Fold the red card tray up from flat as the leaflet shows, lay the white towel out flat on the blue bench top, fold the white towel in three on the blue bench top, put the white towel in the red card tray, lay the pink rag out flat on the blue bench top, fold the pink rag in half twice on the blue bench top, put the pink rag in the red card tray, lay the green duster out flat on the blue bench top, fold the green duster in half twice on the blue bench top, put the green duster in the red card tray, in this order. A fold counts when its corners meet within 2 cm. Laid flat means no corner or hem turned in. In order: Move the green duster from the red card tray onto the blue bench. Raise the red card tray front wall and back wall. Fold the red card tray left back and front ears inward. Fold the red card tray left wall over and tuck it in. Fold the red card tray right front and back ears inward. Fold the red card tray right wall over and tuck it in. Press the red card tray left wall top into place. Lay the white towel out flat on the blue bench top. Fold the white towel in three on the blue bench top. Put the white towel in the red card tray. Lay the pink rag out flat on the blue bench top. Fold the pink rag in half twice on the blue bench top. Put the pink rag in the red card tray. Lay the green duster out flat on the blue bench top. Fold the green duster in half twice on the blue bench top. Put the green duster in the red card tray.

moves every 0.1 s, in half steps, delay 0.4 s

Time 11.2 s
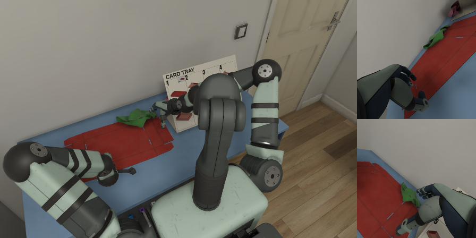C545 R478680428470595501444481580080t513490603i518589604m503589605r489590602e569607403 L431709385489597523542526413019t514483590i514439591m505463563r492467555e418612323

R518484508513498493500e510522514
R518486508513500493500e507518511
R516488506511500493500e504514509
R514490505507500494500
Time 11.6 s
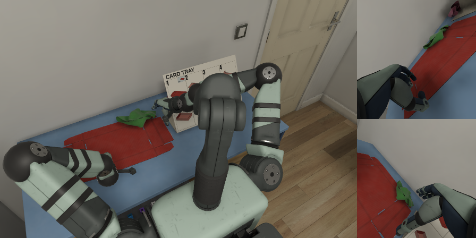C545 R482677430478597512440477576080t513490603i518589604m503589605r489590602e572613407 L431709385489597523542526413019t514483590i514439591m505463563r492467555e418612324

R509492504e503508505
R504496501502500500500
hold
R501498498
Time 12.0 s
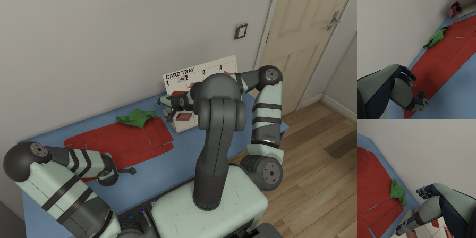C545 R486675433483597519438474574080t513490603i518589604m503589605r489590602e574615408 L431709385489597523542526413019t514483590i514439591m505463563r492467555e418612324

hold
hold
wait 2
R501498496
hold
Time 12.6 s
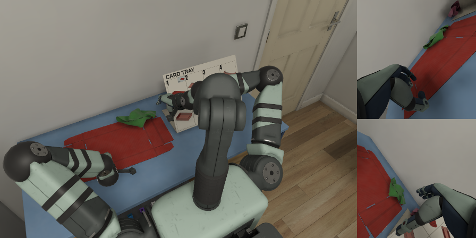C545 R486674433483597520438474574080t513490603i518589604m503589605r489590602e575616409 L431709385489597523542526413019t514483590i514439591m505463563r492467555e418612324

hold
R474504519500500498500
R446510540497502497500
R432518550495504495500
R432520550495502497500
R434518548495502497500
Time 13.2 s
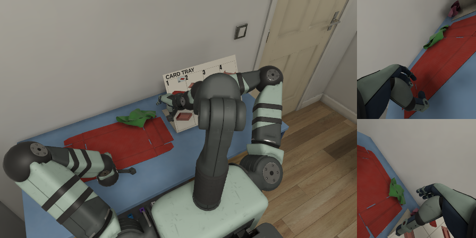C545 R484674434483597520438474574080t513490603i518589604m503589605r489590602e572616409 L431709385489597523542526413019t514483590i514439591m505463563r492467555e418612324

R437516545497502497500e427526506
R443518543498502499500
R447524544498502499500t500501501i500498501m500498500r500498500
R453536545498504499500t500504501m500499500
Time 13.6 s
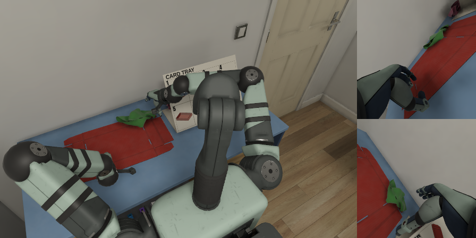C545 R469679446487598516439480577080t513490603i518589604m503589605r489590602e556619411 L431709386489597523543526413019t514483590i514439591m505463563r492467555e418612324

R460548545498504499500t500512503i500493502m500496501r500496500
R469556547498504499500t500502501i500498501m500497500r500498500
R475560548500504498500t500507501i500497501m500498500r500496500
R477562549500506500500t500516501i500493501m500496500
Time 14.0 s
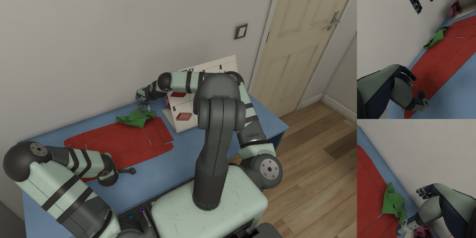C545 R457685456490599513440483578080t513491604i518588605m503588605r490588602e542625411 L431709385489597523542526413019t514483590i514439591m505463563r492467555e418612324

R480556544500506500500t500499500i500498500m500498500
R490532525500502500500t500502500i500499500m500498500
Rt500490498i500504499
Ri500502499
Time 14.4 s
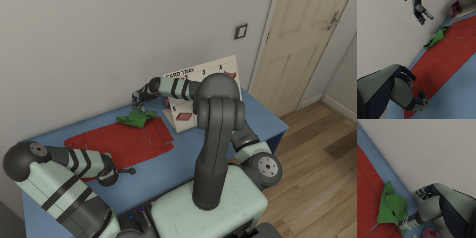C545 R450698467492599512443486581070t513501606i518583606m503585605r490584602e529637410 L431709385489597523542526413019t514483590i514439591m505463563r492467555e418612324

hold
hold
hold
R502500500
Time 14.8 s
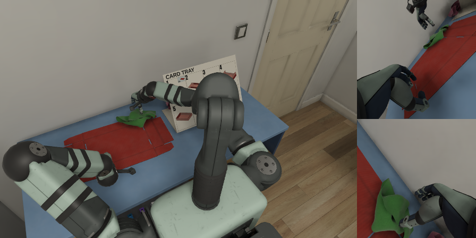C545 R449703470492599512443486581072t513498605i518583606m503583605r490584602e525641409 L431709385489597523542526413019t514483590i514439591m505463563r492467555e418612324

hold
hold
hold
R504526499498500499500
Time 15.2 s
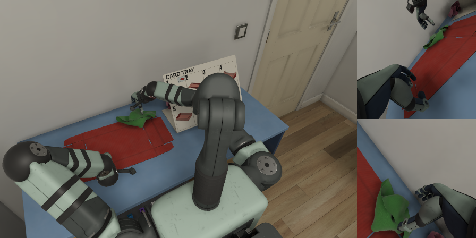C545 R449703470492599512443486581075t513495604i518583605m503583605r490584602e525642409 L431709385489597523542526413019t514483590i514439591m505463563r492467555e418612324

R502554501493500496500
R500564502492500494500
R501562504493500496500
R502552501
R503540497
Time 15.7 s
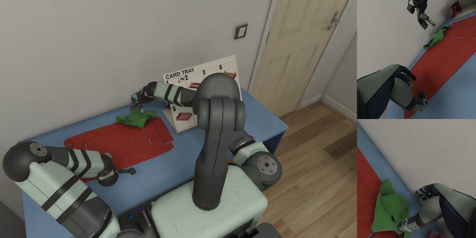C545 R449707471493599510443488581075t513495604i518583605m503583605r490584602e522646408 L431709385489597523542526413019t514483590i514439591m505463563r492467555e418612324

R505536497
R506534499
R505522497
hold
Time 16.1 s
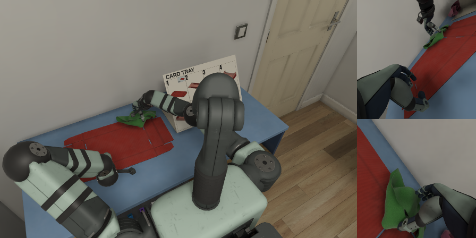C545 R448719471496600505443493582075t513495604i518583605m503583605r490584602e517655405 L431709385489597523543526413019t514483590i514439591m505463563r492467555e418612324

hold
hold
hold
hold
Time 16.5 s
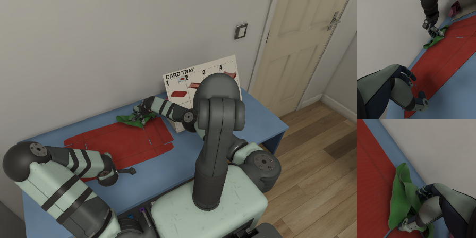C545 R448725472496600506443493582075t512495604i518583605m503583605r490584602e516659404 L431709385489597523542526413019t514483590i514439591m505463563r492467555e418612324

R507498496
hold
Rt500501501
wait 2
Rt500501500
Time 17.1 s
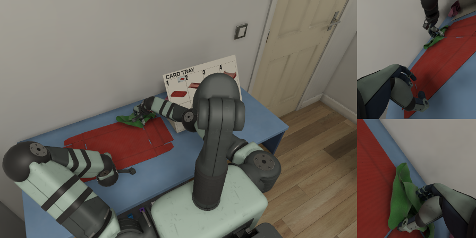C545 R449725471496600506443493582075t513495604i518583605m503583605r490584602e517659405 L431709385489597523542526413019t514483590i514439591m505463563r492467555e418612324

Rt500508501i500494501m500498500r500497500
Rt501523502i500486502m500493500r500494500
Rt502538498i499477501m500488500r500494500
Rt502540494i499477499m500487499r500495500
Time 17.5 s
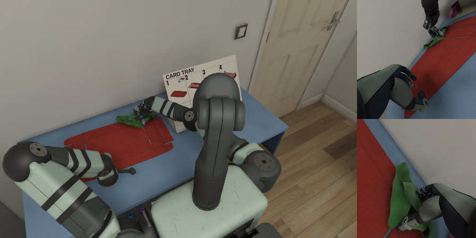C545 R449725471496600506443493582075t513496605i518583605m503583605r490584602e517659405 L431709385489597523542526413019t514483590i514439591m505463563r492467555e418612324

Rt503530491i499483497m500490499r500496500
Rt503527485i500473491m500474496r500494500
Rt502517488r500491500
R505498495t501514491r500490500
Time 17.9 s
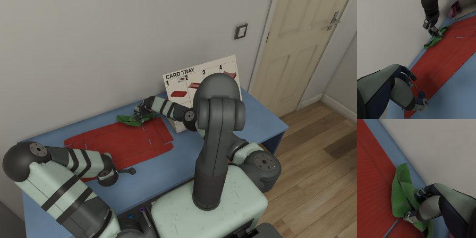C545 R449725471496600506443493582027t514528605i517563607m503572605r490577602e517659405 L431709385489597523542526413019t514483590i514439591m505463563r492467555e418612324

Rt501514492i499479492m501489497r500489500
Rt501515491i499480492m501491497r500489500
R505498497t501517490i498479491m501490497r500488500
R508484492t500518489i497478491m500489496r500488500
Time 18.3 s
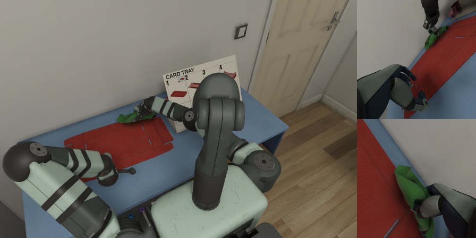C545 R448725471496600506443493582000t516541599i518553605m503553604r490568602e517659405 L431709385489597523542526413019t514483590i514439591m505463563r492467555e418612324

R511466485t500520488m500488495r500488500
R512452483502502501500t500521488i493479491m500487495r500491500
R510448483t503521487i499476489e526464514
R508448483502500501500t503522487i501475489r500497500
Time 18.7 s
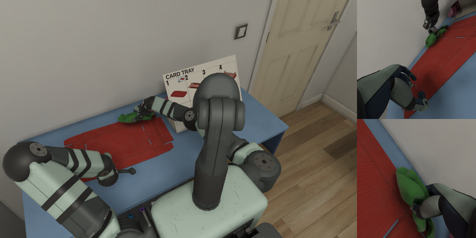C545 R449724471496600506443493582000t517540599i524551605m504553605r490555602e518657406 L431709385489597523542526413019t514483590i514439591m505463563r492467555e418612324

R509450485t503523486i499474489m501488495r500497500
R510450483i499474488
R514448480502500501500m501488494
R520444474t502525484i498473487m502487494r500498499
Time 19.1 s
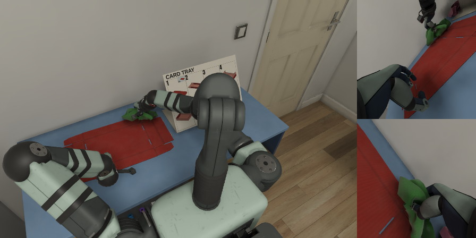C545 R450714468495600508443491582000t515540600i518552606m503550605r490546603e525647410 L431709385489597523542526413019t514483590i514439591m505463563r492467555e418612323

R527442468500502502500
R531436459500502502500
R532434455502502501500t502525484
R531436453r500499500e534460498
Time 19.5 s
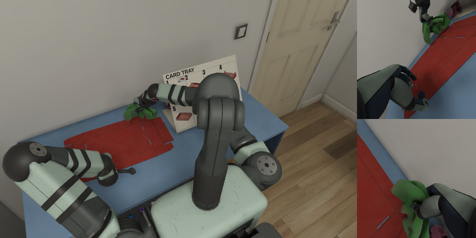C545 R453703464494599509443489582000t515540600i517552606m503549605r489544603e531638411 L431709385489597523542526413019t514483590i514439591m505463563r492467555e418612323

R532436455500502500500m499487493
R532436455500504500500
R530440453
R520460466502502500500r500499500
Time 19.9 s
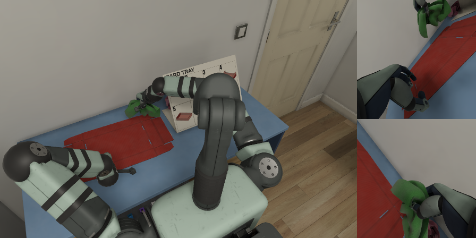C545 R459689455493599511445487582000t516540600i519552606m505549606r489543602e540627411 L431709385489597523542526413019t514483590i514439591m505463563r492467555e418612323

R509484487
R504498499500500500500
L502500500
hold
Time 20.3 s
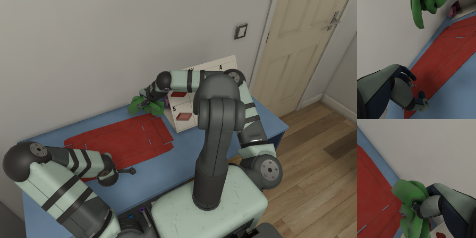C545 R465677446492599512446486583000t516540600i518552606m503549606r489543602e547619409 L431709385489597523542526413019t514483590i514439591m505463563r492467555e418612323

hold
hold
hold
hold
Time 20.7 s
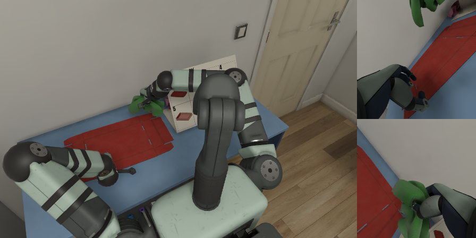C545 R465677446492599512447486583000t516540600i518552606m503549606r489543603e547619409 L431709385489597523543526413019t514483590i514439591m505463563r492467555e418612324

hold
hold
hold
R535512483
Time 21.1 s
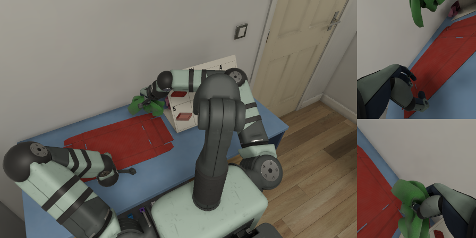C545 R465677446492599512446486583000t516540600i518552606m503549606r489543603e547619409 L431709385489597523542526413019t514483590i514439591m505463563r492467555e418612324

R569524470500502500500
R584528466500504500500e568510516
R584528465500504500500
R580528464500504500500
R578524466500504500500
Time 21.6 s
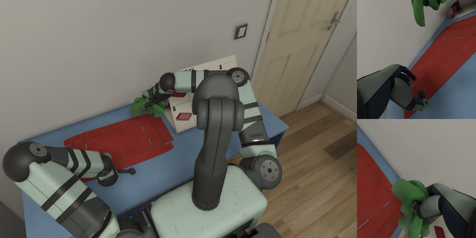C545 R472680443493599512447486584000t516540600i518552606m503549606r489543603e553619410 L431709385489597523543526413019t514483590i514439591m505463563r492467555e418612324

R582520473
R585516485498504500500
R584514499500508498500e567506489
R583510512500512498500
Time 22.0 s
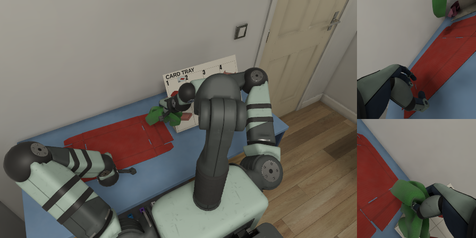C545 R490686436493599513449485585000t516540600i518552606m503549606r489543603e568620412 L431709385489597523542526413019t514483590i514439591m505463563r492467555e418612323

R583508520500512500500
R587510526502512500500
R590512531502514500500
R589512533500514500500
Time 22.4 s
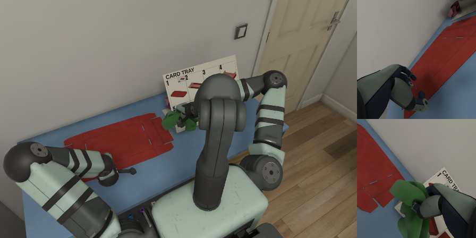C545 R508689435493599513454486588000t516540600i518552606m503549606r489543603e584622410 L431709385489597523542526413019t514483590i514439591m505463563r492467555e418612323

R589508535500512500500
R592504537502512500500
R590504537502514500500
R588506538502514500500
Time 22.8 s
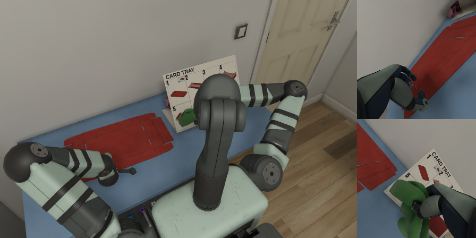C545 R527692442494599514463485592000t516540600i518552606m503549606r489543603e602631405 L431709385489597523542526413019t514483590i514439591m505463563r492467555e418612323

R586506538502512500500
R586506540502512500500
R586506540502514500500
R586506538502514500500
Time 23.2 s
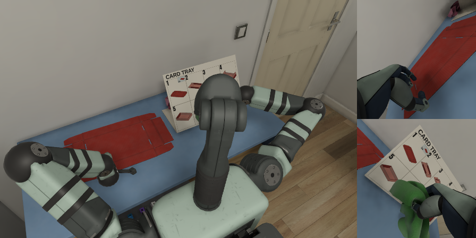C545 R547693451495599515472484595000t516540600i518552606m503549606r489543603e617644396 L431709385489597523542526413019t514483590i514439591m505463563r492467555e418612323

R587506534502514500500
R586508532502512500500
R580514530502512500500
R573524529500512500500
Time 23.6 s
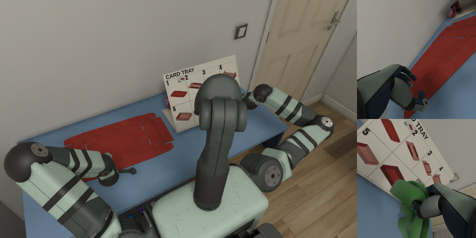C545 R567695460497599516481483597000t515540600i518552606m503549606r489543603e625656389 L431709385489597523542526413019t514483590i514439591m505463563r492467555e418613323

R569534528498512499500
R564544525496510499500
R556554519494508500500
R551560514494508500500e503498495
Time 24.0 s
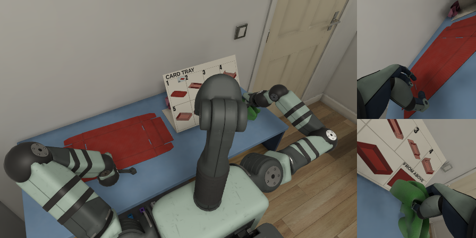C545 R585699468498599517490483598000t515540600i518552606m503549606r489543603e628663383 L431709385489597523542526413019t514483590i514439591m505463563r492467555e418613323

R551564514494508500500
R547562513494506500500
R529538507496504499500
hold
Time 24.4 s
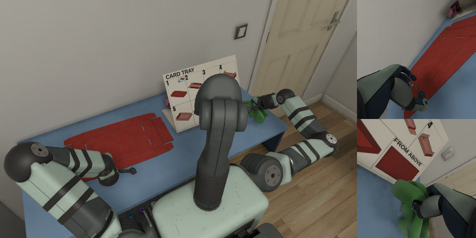C545 R598711473499599512497488599000t515540600i518552606m503549606r489543603e629665381 L431709386489597523542526413019t514483590i514439591m505463563r492467555e418613323

hold
hold
hold
hold
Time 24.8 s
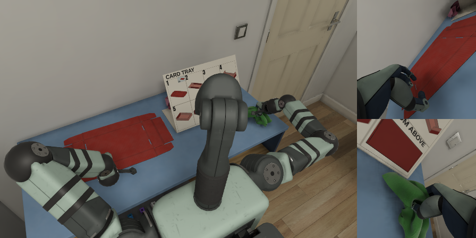C545 R605720475500600508500492600000t515540600i518552606m503549606r489543603e628664382 L431709386489597523542526413019t514483590i514439591m505463563r492467555e418613323

R497498497
R493498498
hold
hold
hold
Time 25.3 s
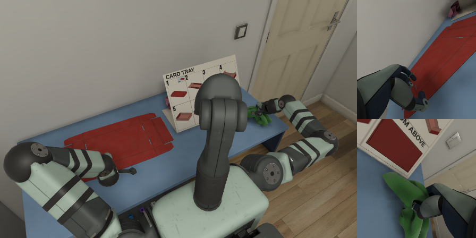C545 R604720475500600508500492600000t515540600i518552606m503549606r489543603e628664382 L431709385489597523542526413019t514483590i514439591m505463563r492467555e418613323

R500504498
R500510498t501515493i498482493m500495497r500506501
R500508498t498488503i499504499m500512500r499520502
Rt498466505i500522500m500525500r500529500
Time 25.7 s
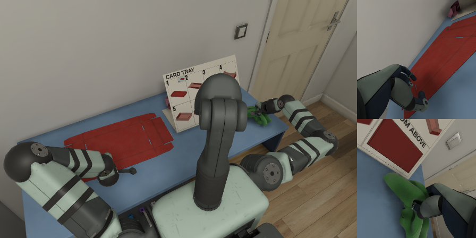C545 R604720475500600508500492600000t515540600i518552606m503549606r489543603e628664382 L431709385489597523542526413019t514483590i514439591m505463563r492467555e418613323

Rt498461503i501525499
Rt499468501i501523499m500517499r501513498
Rt499486499i500509499r501509498
Rt500497499
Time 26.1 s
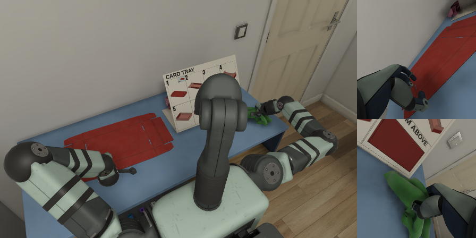C545 R604722475500600508500492600015t514530603i517556606m503559606r488560604e628664382 L431709385489597523542526413019t514483590i514439591m505463563r492467555e418613323

Rt500501500i500499500
Ri500499500r500501500
hold
hold
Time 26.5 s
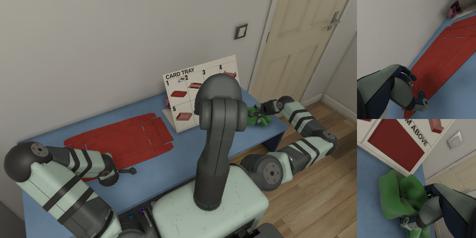C545 R604722475500600508500492600063t512501604i518577605m503576605r490576602e628664382 L431709385489597523542526413019t514483590i514439591m505463563r492467555e418613323

R496472493502498501500
R493446489504494501500
R491436490506492499500
R489438490506492499500
R481440488504492501500
R469450485502492501500
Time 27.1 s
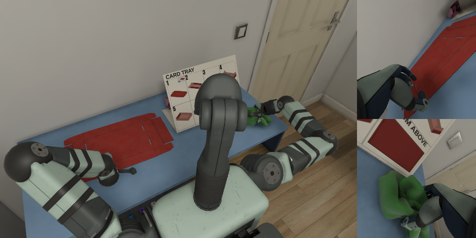C545 R603718474499600510499490600062t513502604i518577605m503576605r490577602e629665381 L431709386489597523542526413019t514483590i514439591m505463563r492467555e418613323

R453462479502488500500
R439476472502482500500t500501500i500499500m500499500r500499500
R428484467500478500500
R422492462500478500500
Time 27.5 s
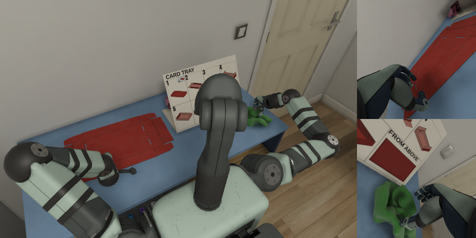C545 R600705472499599513493487599061t513502605i518577605m503576605r490577602e629665380 L431709385489597523542526413019t514483590i514439591m505463563r492467555e418613323

R416494461500480500500t500504500i500498500m500499500
R414496460500480500500t500501500i500499500r500499500
R414500462498480500500t500504500i500498500m500498500
R414500462498478500500t500501500i499500500m501500500r500499500
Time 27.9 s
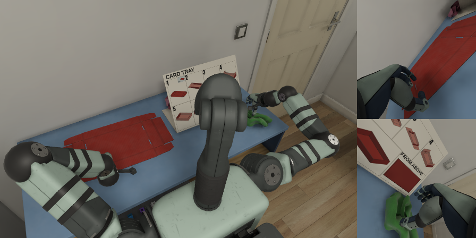C545 R586700467497599514479486597060t513503604i518576605m503576605r490576602e629664381 L431709385489597523542526413019t514483590i514439591m505463563r492467555e418613323

R416496459500478502500t500499500i500499500m500499500
R416494459500480502500t500499500r500499500
R416494461500480500500
R414494462500480500500r500499500
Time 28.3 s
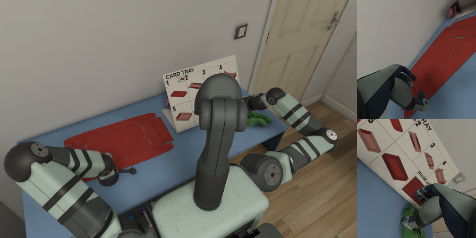C545 R567700459496599513465487593056t513505605i518574605m503574605r490575602e627659385 L431709385489597523542526413019t514483590i514439591m505463563r492467555e418612324

R414494462500480500500
R414492462500478502500r500499500
R414492462500480502500t500505500i500497500m500498500
R412490460500480500500t500501500i500499500r500499500
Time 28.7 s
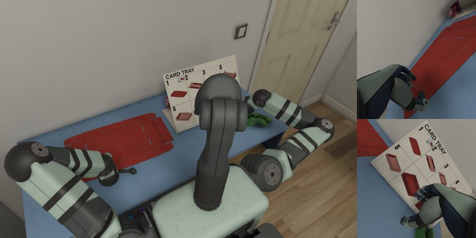C545 R548700451494599512451486586056t513505605i518574605m503574605r490575602e622652392 L431709385489597523542526413019t514483590i514439591m505463563r492467555e418612324

R412490460500478500500t500505500i500497500
R414490462500478500500t499500500i500499500r500499500
R415492466500480500500t500499500i499500500
R417496471500480502500i500501500
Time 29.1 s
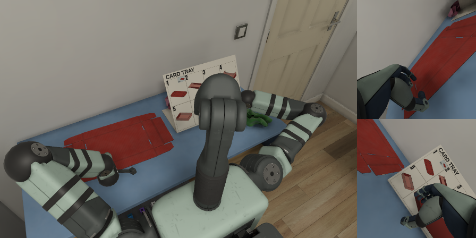C545 R529698443491599511438486577053t513507605i518572605m503573605r490574602e612641401 L431709385489597523542526413019t514483590i514439591m505463563r492467555e418612324

R411502483498480500500
R406506495497480497500
R402506502497480497500e404490530
R401504506499480496500
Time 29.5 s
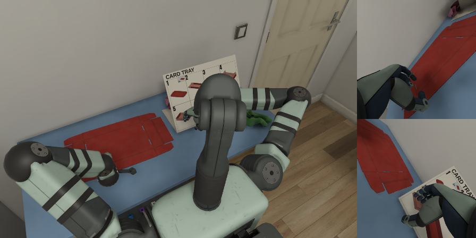C545 R510697435490599510426486566052t512507605i517571605m503572605r490573602e597632408 L431709385489597523542526413019t514483590i514439591m505463563r492467555e418612324

R401506508499480496500
R401508508497480497500
R401510508497480497500
R403510508499480496500
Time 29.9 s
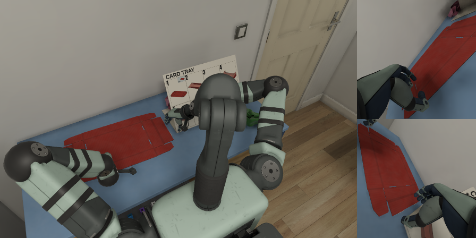C545 R489699435491599506417490555053t513507605i518572605m503572605r490573602e576628415 L431709385489597523542526413019t514483590i514439591m505463563r492467555e418612324

R409516508499480496500e404528497
R420522510499482496500t500501500i500499500m500499500r500499500
R436530508499486496500t500505500i500497500
R452538506499490496500t500501500i500499500
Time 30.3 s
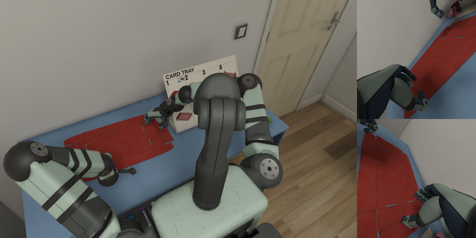C545 R467701437495600503409494541053t513507605i518572605m503572605r490573602e554629416 L431709385489597523542526413019t514483590i514439591m505463563r492467555e418612324

R465546509499494496500t500504500i500498500m500498500r500498500
R471546509500494498500t500499500
R485528506
Rt500499500
